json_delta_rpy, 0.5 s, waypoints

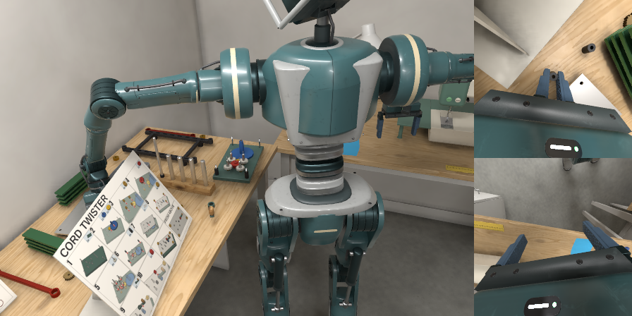R 273 -332 149, 0 0 -100, 0 100 0, 110. L 39 647 31, -35 -11 -93, -30 95 0, 14. Base. Camera -903 210 869, 84 2 -55, -3 -100 -7

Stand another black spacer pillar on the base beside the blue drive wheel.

{"right": {"position": {"x": -0.1, "y": -0.2, "z": 0.2}}, "left": {"position": {"x": 39.4, "y": 17.0, "z": 59.4}, "rotation": {"roll": 0.4, "pitch": 0.1, "yaw": -0.1}, "grip": 0.10}, "base": {"forward": -0.5, "left": 0.2, "turn_left": 0.0}}
